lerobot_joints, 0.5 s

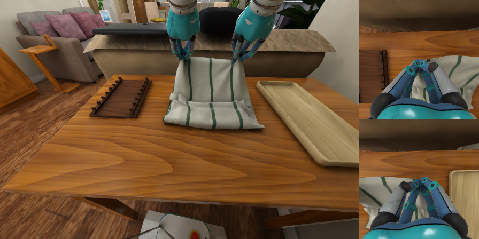R joints 103 34 -109 85 -101 48 31, 590 -94 119, 45 5 -89, -55 -77 -32, 2, tips 0 -5 124, 10 0 127, 0 10 126, -6 0 128. L joints 116 23 -126 86 -89 42 49, 569 75 120, 44 5 -89, 70 -64 31, 0, tips 0 5 125, 5 0 127, 0 -7 125, -10 0 127. Torso joints 390. Base. Head 10 45. Camera 158 14 243, 70 12 -71, 17 -98 0
{"right_j1.pos": 102.6, "right_j2.pos": 33.8, "right_j3.pos": -109.1, "right_j4.pos": 85.4, "right_j5.pos": -101.2, "right_j6.pos": 48.2, "right_j7.pos": 30.6, "right_grip.pos": 1, "right_thumb_x.pos": 0.0, "right_thumb_y.pos": -4.8, "right_thumb_z.pos": 124.4, "right_index_x.pos": 9.5, "right_index_y.pos": 0.0, "right_index_z.pos": 126.6, "right_middle_x.pos": 0.0, "right_middle_y.pos": 10.3, "right_middle_z.pos": 126.4, "right_ring_x.pos": -6.4, "right_ring_y.pos": 0.0, "right_ring_z.pos": 127.9, "left_j1.pos": 115.7, "left_j2.pos": 22.7, "left_j3.pos": -125.7, "left_j4.pos": 85.7, "left_j5.pos": -89.4, "left_j6.pos": 41.9, "left_j7.pos": 49.2, "left_grip.pos": 0, "left_thumb_x.pos": 0.0, "left_thumb_y.pos": 5.3, "left_thumb_z.pos": 124.9, "left_index_x.pos": 4.7, "left_index_y.pos": 0.0, "left_index_z.pos": 127.2, "left_middle_x.pos": 0.0, "left_middle_y.pos": -6.9, "left_middle_z.pos": 125.4, "left_ring_x.pos": -10.1, "left_ring_y.pos": 0.0, "left_ring_z.pos": 127.0, "t1.pos": 389.7, "forward.pos": 0.0, "left.pos": 0.0, "turn_left.pos": 0.0, "pan.pos": 10.0, "tilt.pos": 44.9}

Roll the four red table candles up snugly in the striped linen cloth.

{"right_j1.pos": 103.3, "right_j2.pos": 34.5, "right_j3.pos": -109.1, "right_j4.pos": 87.2, "right_j5.pos": -102.1, "right_j6.pos": 48.5, "right_j7.pos": 32.0, "right_grip.pos": 0, "right_thumb_x.pos": 0.0, "right_thumb_y.pos": 2.0, "right_thumb_z.pos": 121.0, "right_index_x.pos": -3.8, "right_index_y.pos": 0.0, "right_index_z.pos": 119.5, "right_middle_x.pos": 0.0, "right_middle_y.pos": -3.8, "right_middle_z.pos": 119.6, "right_ring_x.pos": 6.8, "right_ring_y.pos": 0.0, "right_ring_z.pos": 121.5, "left_j1.pos": 116.7, "left_j2.pos": 23.0, "left_j3.pos": -125.8, "left_j4.pos": 86.9, "left_j5.pos": -90.0, "left_j6.pos": 42.0, "left_j7.pos": 50.3, "left_grip.pos": 0, "left_thumb_x.pos": 0.0, "left_thumb_y.pos": -8.7, "left_thumb_z.pos": 116.8, "left_index_x.pos": -15.5, "left_index_y.pos": 0.0, "left_index_z.pos": 116.0, "left_middle_x.pos": 0.0, "left_middle_y.pos": 11.9, "left_middle_z.pos": 113.5, "left_ring_x.pos": 13.0, "left_ring_y.pos": 0.0, "left_ring_z.pos": 113.9, "t1.pos": 389.7, "forward.pos": 0.0, "left.pos": 0.0, "turn_left.pos": 0.0, "pan.pos": 10.0, "tilt.pos": 44.9}
